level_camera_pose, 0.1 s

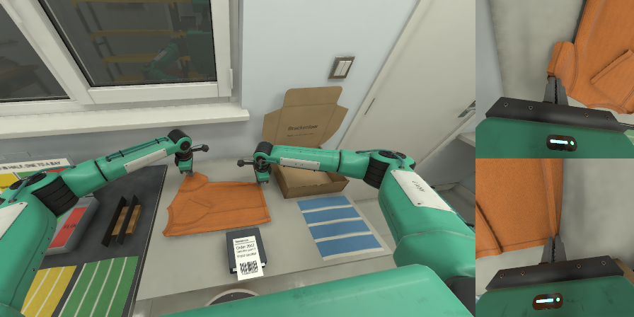R 102 620 484, 0 100 7, -14 -7 99, 3. L -225 576 505, -1 100 7, 14 7 -99, 2. Base. Camera 647, 0 69 73, 100 0 0
R526655371500600507486493599003 L444644376499600507514507401002 B500500500

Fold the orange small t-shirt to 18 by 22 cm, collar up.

R526654370500600509486491599001 L444641373499600509514509401001
